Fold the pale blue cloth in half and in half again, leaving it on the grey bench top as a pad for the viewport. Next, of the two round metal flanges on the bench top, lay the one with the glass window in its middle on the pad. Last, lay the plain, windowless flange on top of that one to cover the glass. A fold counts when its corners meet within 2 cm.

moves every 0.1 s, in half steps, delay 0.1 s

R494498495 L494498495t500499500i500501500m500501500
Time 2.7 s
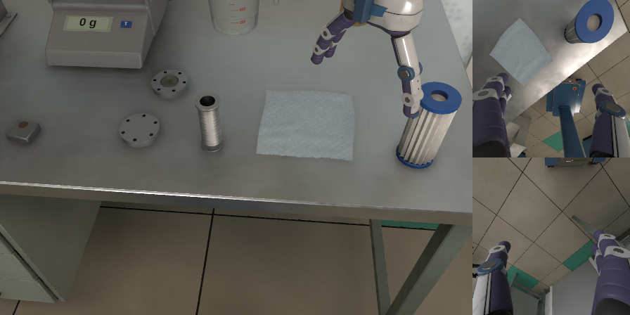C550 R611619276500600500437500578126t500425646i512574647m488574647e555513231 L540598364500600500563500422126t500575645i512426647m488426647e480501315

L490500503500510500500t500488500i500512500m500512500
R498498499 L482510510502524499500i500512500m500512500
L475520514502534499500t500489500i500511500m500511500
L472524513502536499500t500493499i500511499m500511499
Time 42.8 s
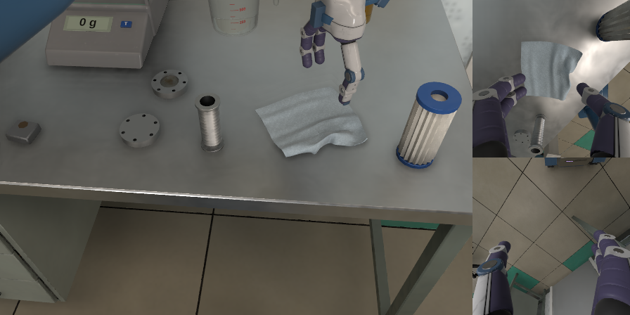C550 R611619277500600500437500578126t500425646i512574647m488574647e555513231 L534615386499600501537501407080t500550646i512452647m488452647e478522329

L473522475t500493500i500505500m500506500
L471544473495500506500t500487500i500512500m500512500
L465568473497502505500m500512500
L462582472499502504500t500489500i500512500m500512500
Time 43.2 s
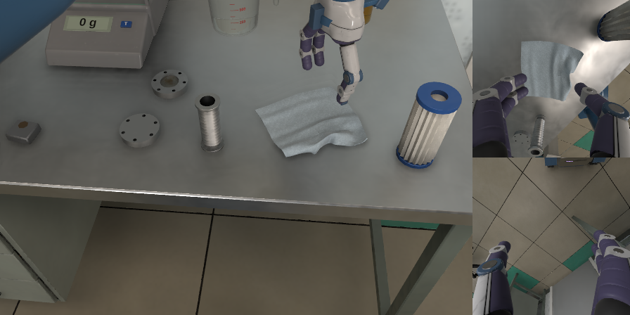C550 R611619277500600500437500578126t500425646i512574647m488574647e555513231 L533617386499600501537501407070t500544646i512456647m488457647e478523330

L465574475t500489500i500512500m500512500
L470550478499500502500t500488500i500512500m500512500
Lt500497499i500503499m500503499
L482508482t500487496i500511497m500511497
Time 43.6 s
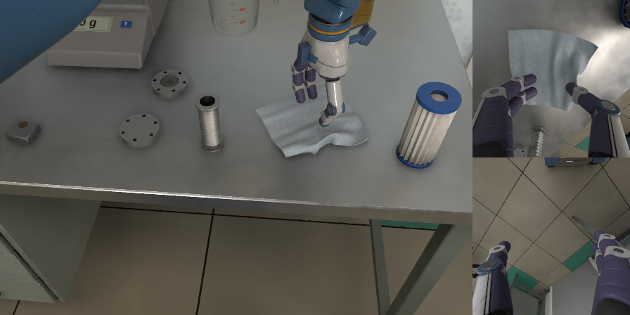C550 R611619277500600500437500578126t500425646i512574647m488574647e555513231 L530630385499600502536502407041t500530646i512471647m488472647e479527330

Lt500495499i500504499m500504499
Lt500485497i500511498m500511498
Lt500502502i500500501m500499501
Lt500495499i500505499m500504499
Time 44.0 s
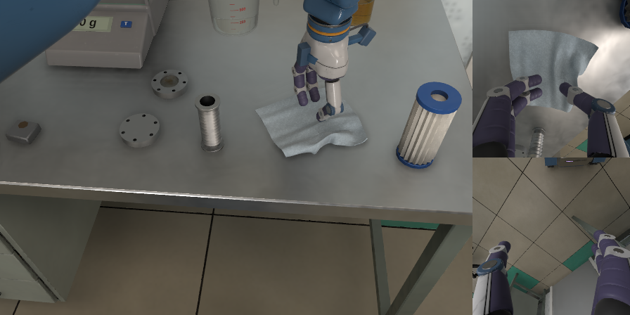C550 R611619277500600500437500578126t500425646i512574647m488574647e555513231 L530630385499600503536503407024t500520644i512478645m488479645e479527331

Lt500507502i500496502m500496502
Li500497501
hold
hold
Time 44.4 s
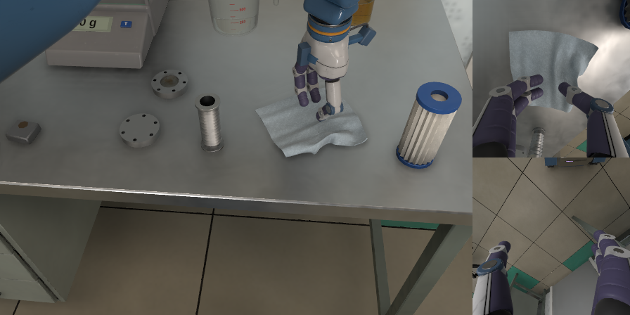C550 R611619277500600500437500578126t500425646i512574647m488574647e555513231 L530630385499600503536503407026t500522645i512478646m488479646e479527330

hold
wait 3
L477532480495500506500
L477550478
L477548478
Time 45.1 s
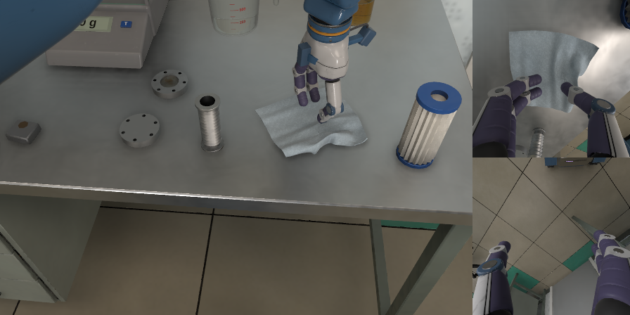C550 R611619277500600500437500578126t500425646i512574647m488574647e555513231 L530631385499600502536503407029t500524645i512477646m488478647e479529331

L478534477
L477528478
L476526476495500504500
hold
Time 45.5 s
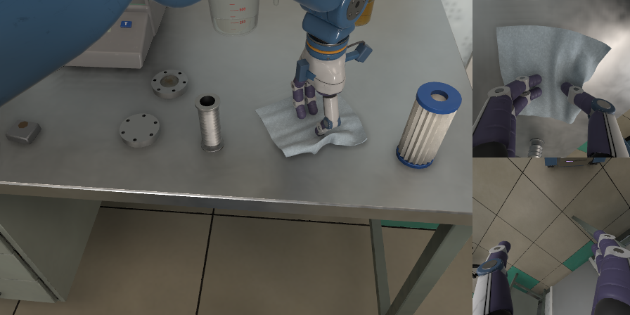C550 R611619277500600500437500578126t500425646i512574647m488574647e555513231 L530637385499600502536503407029t500524645i512477646m488478647e480533331

hold
Lt500501501
hold
L473518473495496506500m500499500
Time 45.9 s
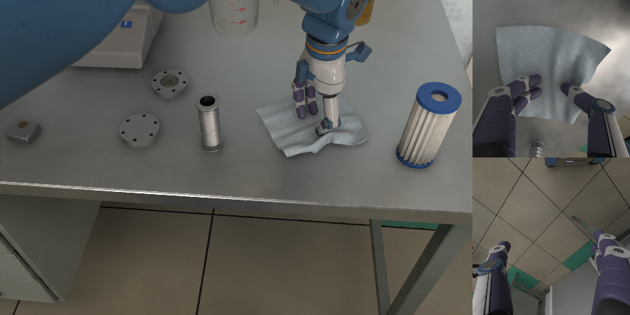C550 R611619277500600500437500578126t500425646i512574647m488574647e555513231 L530638385499600502536502407029t500523645i512477646m488478647e480534331

L471518473495486506500
L469518474497474505500t500502501
L467516474497466505500
L467516474497464505500
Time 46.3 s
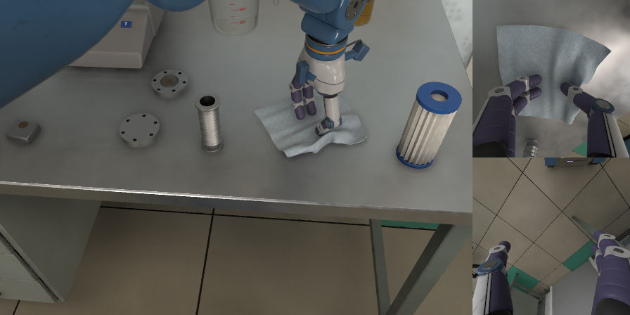C550 R611619276500600500437500578126t500425646i512574647m488574647e555513231 L530637385499600502545502411029t500523645i512477646m488477647e480534331

L468514476497466505500
L468514476497466505500t500502501
L470514478497466505500t500502501
L471512480497466505500t500502501
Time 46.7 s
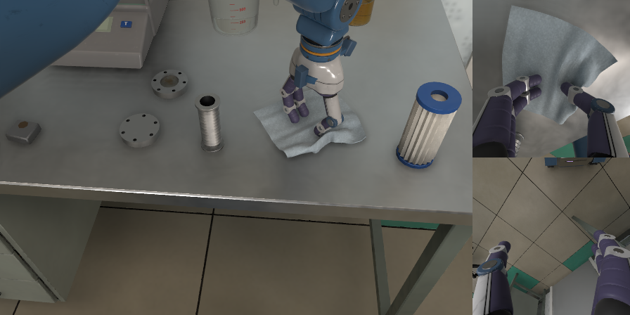C550 R611619277500600500437500578126t500425646i512574647m488574647e555513231 L528637384499600502566502425030t500524645i512477646m488477647e479531331

L471512480497466505500
L471512482497466505500
L476512482497478505500
L478512484
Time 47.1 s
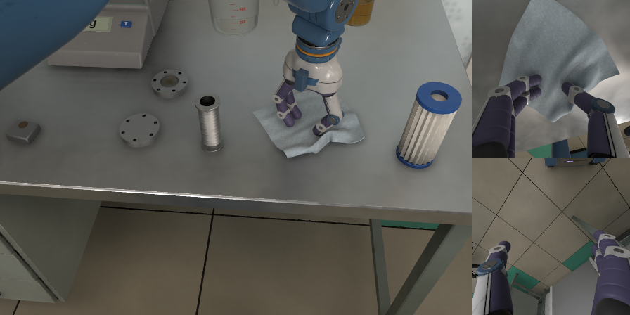C550 R611619277500600500437500578126t500425646i512574647m488574647e555513231 L526637383498600502582502443031t500525646i512477646m488477647e478530332

hold
hold
L481512485496500501500
L481510485496500499500t500499500
hold
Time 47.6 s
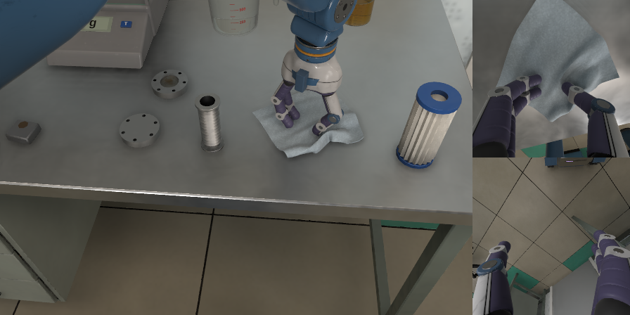C550 R611619276500600500437500578126t500425646i512574647m488574647e555513231 L526637383499600501584502446031t500525646i512477646m488477647e478529332

Lt500499499
hold
hold
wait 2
L483506484498484501500
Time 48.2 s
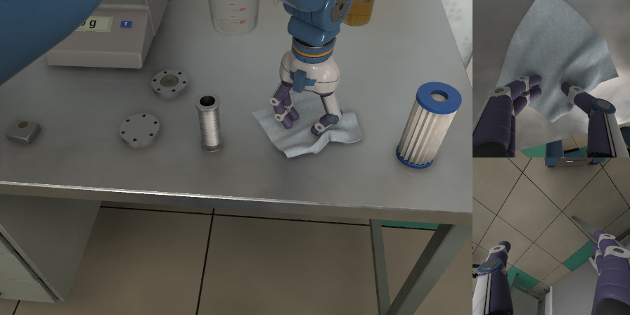C550 R611619277500600500437500578126t500425646i512574647m488574647e555513231 L525638383500600501584501446030t500524645i512477646m488477646e477529332

L480506483498470501500
L481504485499464502500
L481504485499462502500
L483502484500462500500t500500501i500499501
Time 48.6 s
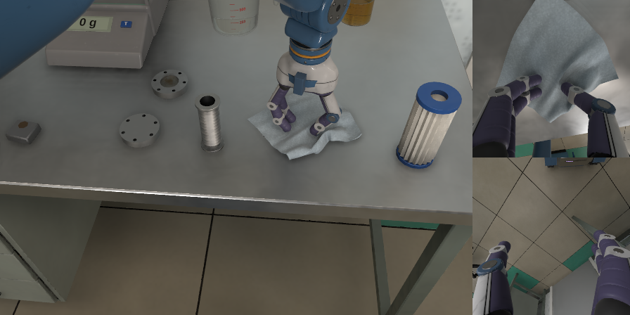C550 R611619277500600500437500578126t500425646i512574647m488574647e555513231 L524638382500600500592500461029t500524645i512477646m488478646e477528332

L483502486500462500500
L484502488500462500500
L484502488499466502500
L487502491499478502500
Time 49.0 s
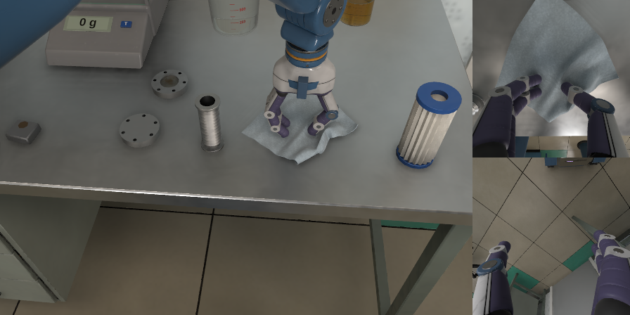C550 R611619277500600500437500578126t500425646i512574647m488574647e555513231 L523637380500600501599500487030t500524646i512477647m488477647e476525332

hold
L490502495500496500500
hold
hold
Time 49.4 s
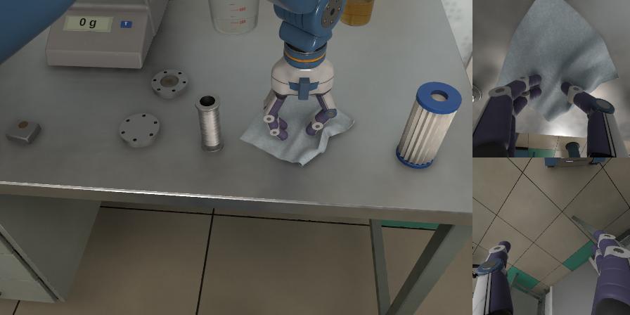C550 R611619277500600500437500578126t500425646i512574647m488574647e555513231 L522637380500600500600500497030t500524646i512477647m488477647e476524332

hold
L495486497501504502500
L496472499501510502500t500500499i500499500
L497472503500520500500
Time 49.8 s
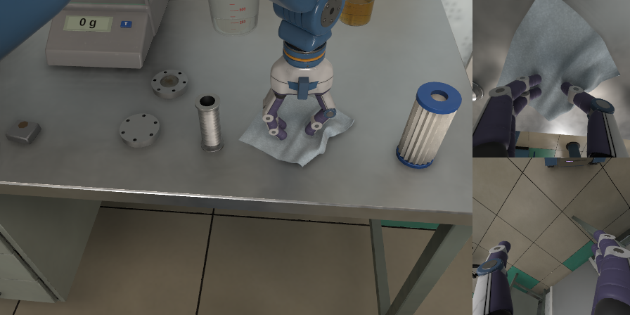C550 R611619277500600500437500578126t500425646i512574647m488574647e555513231 L522636380500600500600501495030t500524646i512477647m488477647e476524332

L496484501500528500500
L499492502500532500500i500501500
L499496504501534502500
L497498503501534502500t500500501
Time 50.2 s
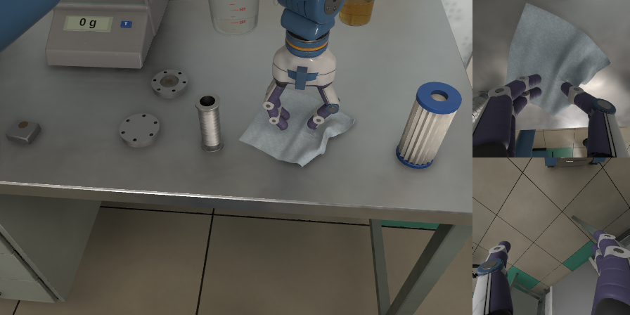C550 R611619277500600500437500578126t500425646i512574647m488574647e555513231 L523633381500600500597500474030t500524645i512477647m488477647e476522332

L496498501500534500500
L496496501500534500500
L496496499500532500500
L495498497500520500500
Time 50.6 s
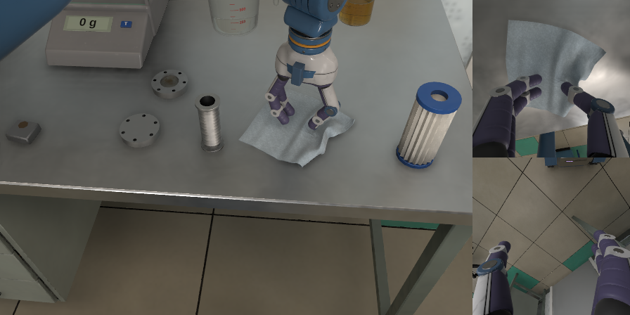C550 R611619277500600500437500578126t500425646i512574647m488574647e555513231 L524633382499600500587501451030t500524646i512477647m488477647e476524332

hold
hold
L489500493501500502500
hold
hold
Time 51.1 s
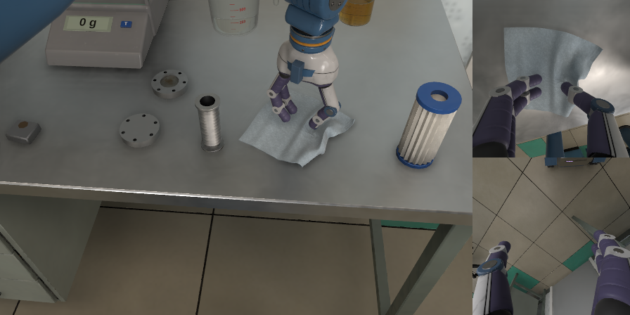C550 R611619277500600500437500578126t500425646i512574647m488574647e555513231 L524633383499600501584501446030t500524646i512477647m488477647e476524332

L491512492
L491524492
L491528492
L491522492
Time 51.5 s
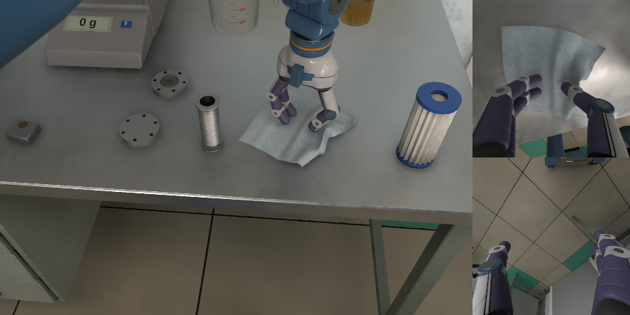C550 R611619277500600500437500578126t500425646i512574647m488574647e555513231 L524635382499600501584501446030t500524646i512477647m488477647e477526332

L489512493
hold
Lt500501500
hold
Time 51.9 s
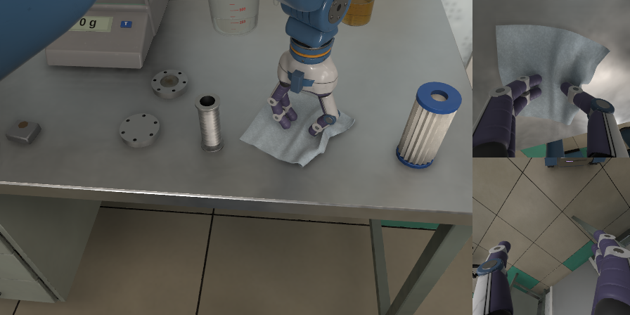C550 R611619276500600500437500578126t500425646i512574647m488574647e555513231 L524637383500600501584501445029t500523646i512477647m488477647e477528332

Lt500495500i500506500m500505500
hold
Li500506500m500505500
Lt500495500i500506500m500505500
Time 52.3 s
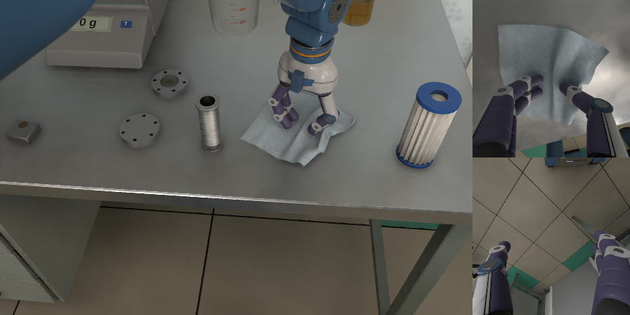C550 R611619277500600500437500578126t500425646i512574647m488574647e555513231 L525637383500600501584501446023t500520645i512481647m488480647e477528332

Lt500495500i500506500m500505500
Li500506500m500505500
Lt500496500i500506500m500505500
Lt500496500i500506500m500505500
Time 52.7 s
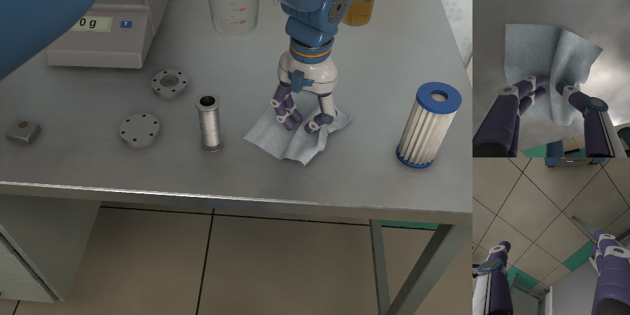C550 R611619277500600500437500578126t500425646i512574647m488574647e555513231 L525637383500600501584501446011t500515645i512488647m488486647e477528332

Lt500496500i500505500m500505500
Lt500496500i500505500m500505500
Lt500496500i500506500m500505500
L486508488497500503500t500496500i500506500m500505500
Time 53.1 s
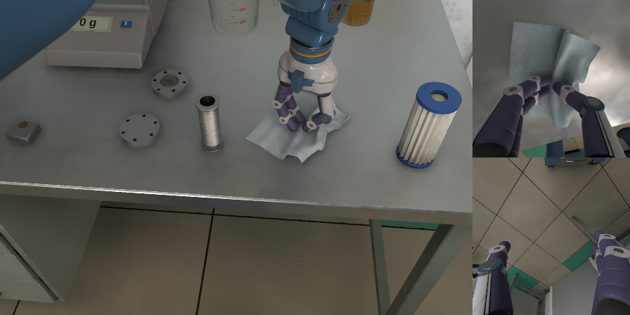C550 R611619277500600500437500578126t500425646i512574647m488574647e555513231 L525637383500600501584501446001t500510645i512493647m488491647e477528332

Lt500495500m500505500
L486508488t500495500i500504499m500505500
Lt500498499m500502499
Lt500494497i500507497m500504498
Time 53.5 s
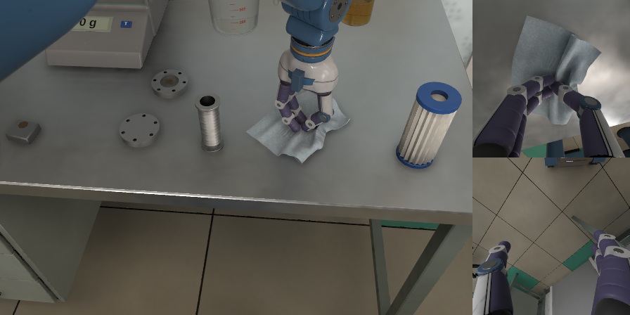C550 R611619276500600500437500578126t500425646i512574647m488574647e555513231 L525637383500600501584501445000t500508646i512496648m488495647e477528332

Lt500492496i500508496m500506497
Lt500492497i500508497m500505498
hold
hold
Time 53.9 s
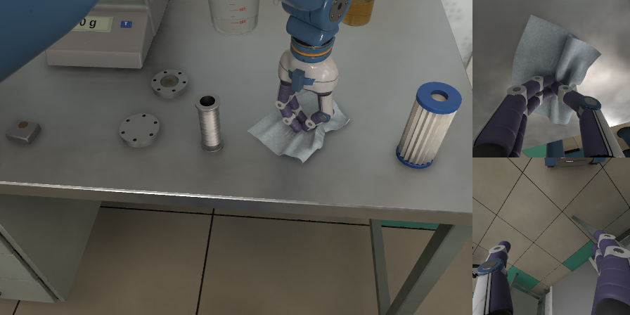C550 R611619277500600500437500578126t500425646i512574647m488574647e555513231 L525637383500600501584501445000t500508646i512497647m488497646e477529332

hold
L476492497494496495500
L466474506493494490500
L462464512492492486500
L460462512492494486500
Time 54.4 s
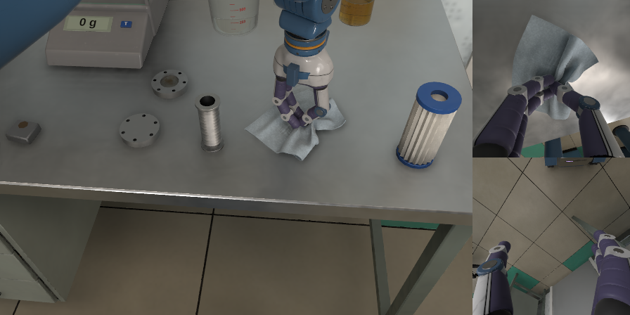C550 R611619277500600500437500578126t500425646i512574647m488574647e555513231 L523635385504600499585496447000t500506646i512497648m488498646e474525334

L456466513492494488500
L455468518493494490500
L453472525493494492500
L453476525496494493500t500501500i500497500m500498501
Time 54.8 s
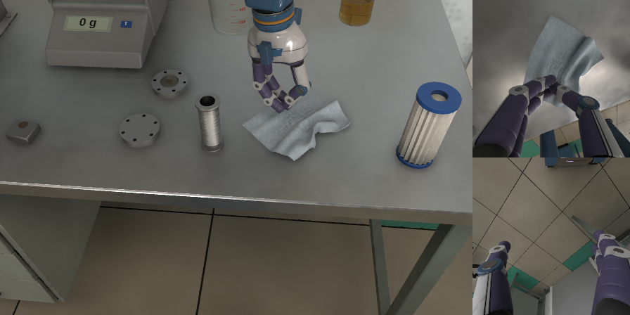C550 R611619277500600500437500578126t500425646i512574647m488574647e555513231 L516628388514599493586485451000t500506645i512499647m488498646e464519339

L467484514496496495500t500501500
Lt500499500i500498499m500499500
L493496498501498502500i500500499
Lt500498499m500501499
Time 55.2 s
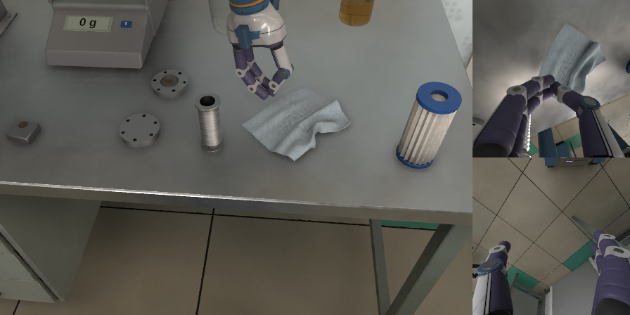C550 R611619277500600500437500578126t500425646i512574647m488574647e555513231 L510625392518598490586479454000t500506645i512497647m488497647e458518341

hold
hold
Lt500498499i500501499
hold
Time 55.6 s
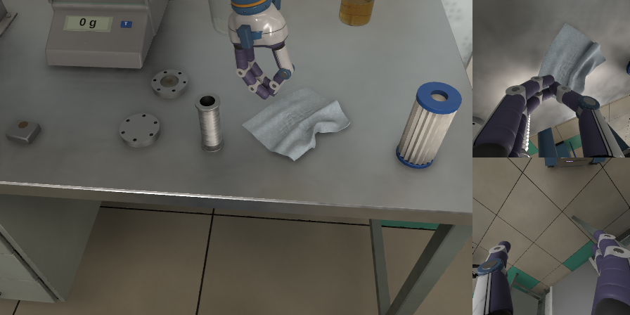C550 R611619277500600500437500578126t500425646i512574647m488574647e555513231 L511625392517598491587480454000t500505645i512497646m488497646e458518341

Li500502499
Lm500502499
hold
hold
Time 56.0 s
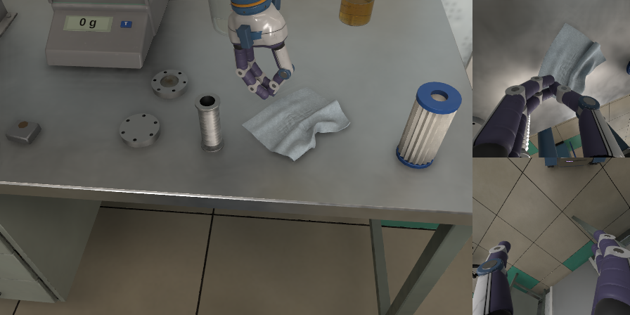C550 R611619277500600500437500578126t500425646i512574647m488574647e555513231 L511625392517598491587480454000t500505645i512497646m488497646e458518341

hold
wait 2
L510496486504512507500t500499500i500499500m500499500
L530498476510522514500t500506500i500493500m500493500
L537498470514528519500t500514501i500485501m500485501
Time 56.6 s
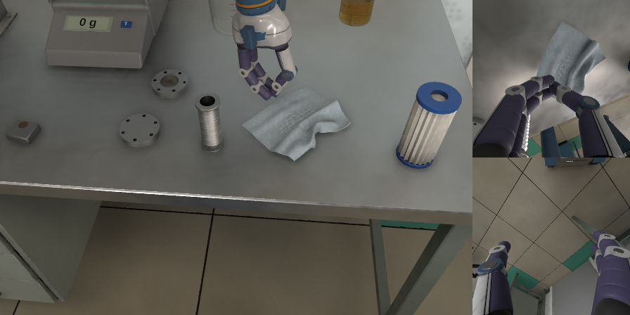C550 R611619277500600500437500578126t500425646i512574647m488574647e555513231 L513625391514599492584484449000t500505645i512496646m488496646e460518340

L536498472514528519500t500516501i500484501m500484501
L539498469513528517500
L538502466513526515500i500494500
L522500475507516510500
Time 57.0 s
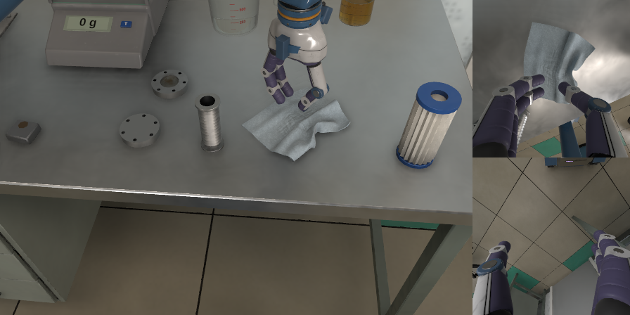C550 R611619277500600500437500578126t500425646i512574647m488574647e555513231 L522625385500600500573500432023t500521646i512481647m488481647e471519334

L507498488503506503500
hold
hold
hold
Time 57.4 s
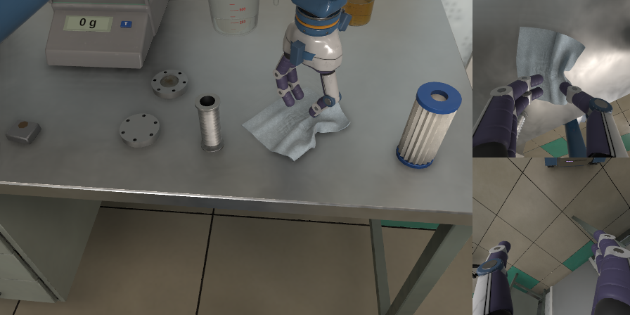C550 R611619277500600500437500578126t500425646i512574647m488574647e555513231 L525626383498600503569504428025t500522646i512479647m488479647e476519331

L490498495
L488516495498500501500
L484550495496504499500
L483564493496506499500
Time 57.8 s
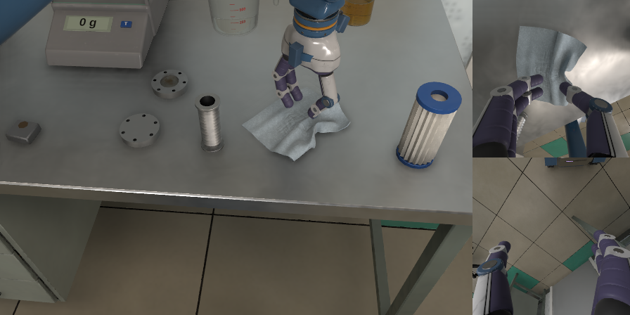C550 R611619276500600500437500578126t500425646i512574647m488574647e555513231 L524628383498600502569503428025t500522646i512479647m488479647e476520331

L488546493
L490524495
L491514492
L488512489
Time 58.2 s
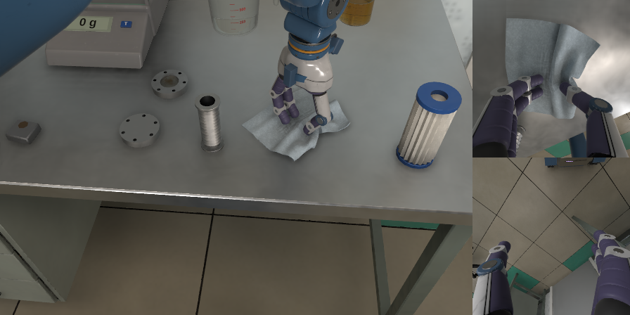C550 R611619277500600500437500578126t500425646i512574647m488574647e555513231 L523637384499600500567501426025t500522646i512479647m488479647e477527332

L488508489
Lt500501500
hold
hold
L492508486499484502500
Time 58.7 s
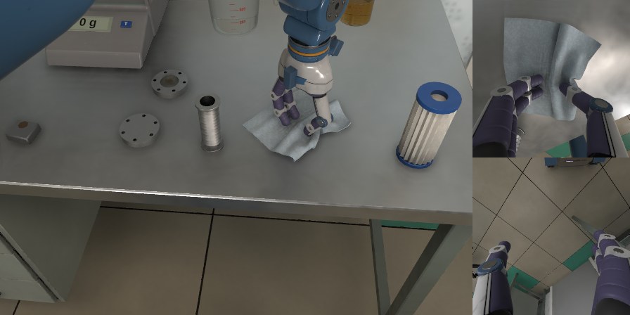C550 R611619277500600500437500578126t500425646i512574647m488574647e555513231 L524637384499600501567501426025t500521645i512480647m488480647e477528333

L495508485499470502500i500499500m500499500
L497508482499464502500t500502500
L494508481497466503500
L490508482497478503500
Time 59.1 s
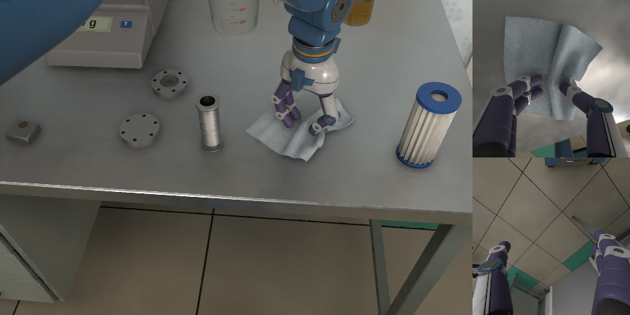C550 R611619277500600500437500578126t500425646i512574647m488574647e555513231 L526637383499600501580501441026t500522645i512479647m488479647e478529332

L487508483m500500499
hold
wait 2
Lt500496501i500505500m500503501
Lt500496500
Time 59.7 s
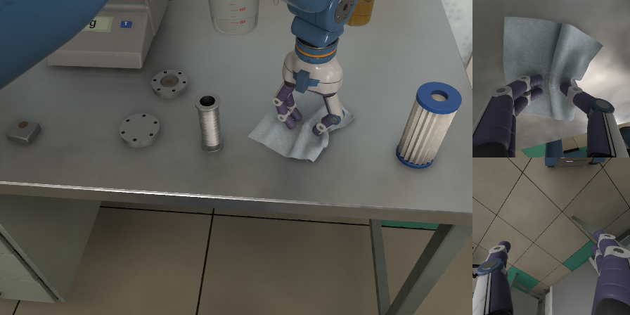C550 R611619277500600500437500578126t500425646i512574647m488574647e555513231 L526637383499600501584501446026t500522645i512479647m488479646e478530332

Lt500495500i500505500m500504501
Lt500495500i500505500m500505500
Lt500495500i500505500m500506500
Lt500495500i500505500m500505500
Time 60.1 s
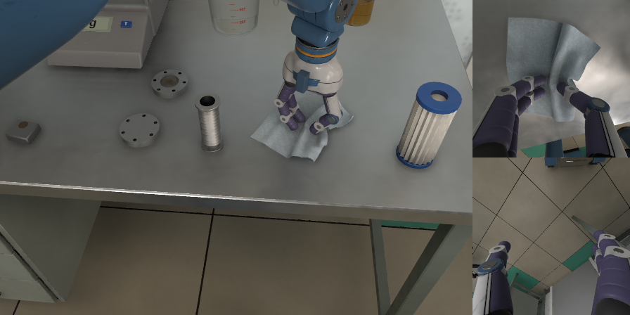C550 R611619277500600500437500578126t500425646i512574647m488574647e555513231 L526637383499600501584501446015t500516645i512485647m488484647e478530332

Lt500495500i500505500m500505500
Lt500496500i500505500m500505500
Lt500496500i500505500m500505500
Lt500496500i500505500m500505500
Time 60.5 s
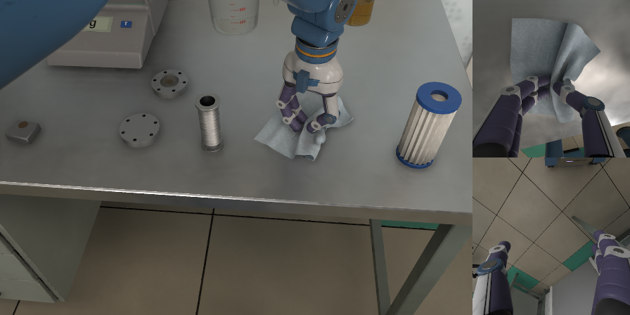C550 R611619277500600500437500578126t500425646i512574647m488574647e555513231 L526637383499600501584501446003t500511645i512491647m488490647e478530332

Lt500496500i500505500m500505500
Lt500496500i500505500m500505500
Lt500495500i500506500m500506500
Lt500497500i500506499m500506499
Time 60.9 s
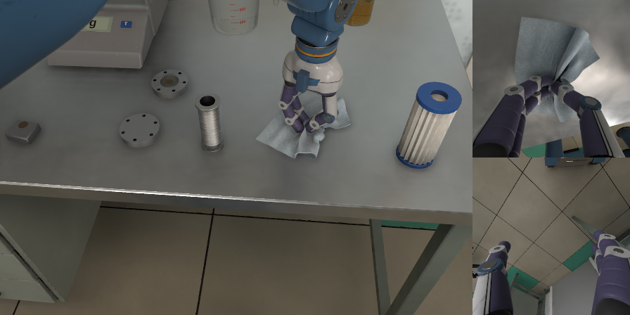C550 R611619277500600500437500578126t500425646i512574647m488574647e555513231 L526637383499600501584501446000t500508646i512494648m488494647e478530332

Lt500495498i500505498m500505498
Lt500491496i500508496m500507496
hold
Lm500507497
hold
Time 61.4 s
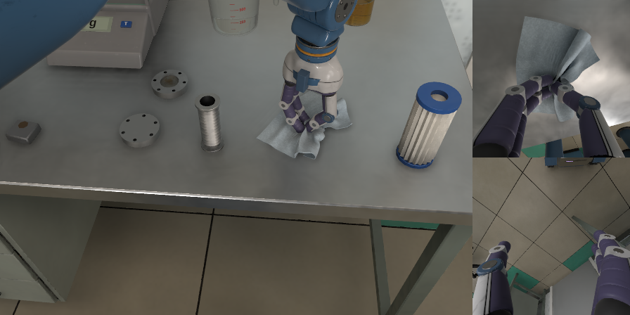C550 R611619277500600500437500578126t500425646i512574647m488574647e555513231 L526637383499600501584501446000t500508646i512494648m488495647e478529332

hold
L474496496495498497500
L464480505491498490500
L459470510490500486500
L458468513490500486500
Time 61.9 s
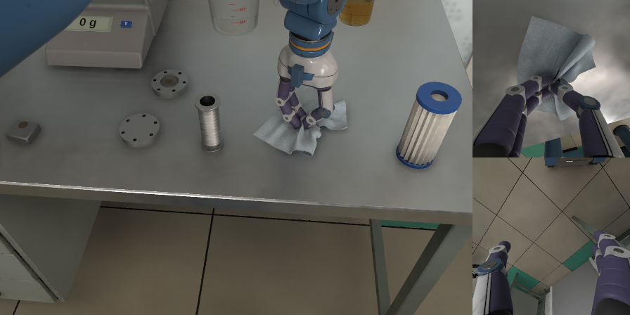C550 R611619277500600500437500578126t500425646i512574647m488574647e555513231 L524635384503600498584496446000t500508646i512494648m488495647e475527334

L457470515492500488500
L455472516493500490500
L451476519493498492500
L452478521494498494500
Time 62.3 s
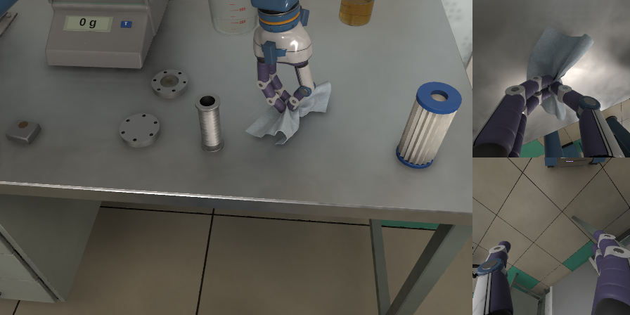C550 R611619277500600500437500578126t500425646i512574647m488574647e555513231 L518629389513599492583485446000t500508646i512494648m488495647e466522338

L468486512
L484492503
hold
hold
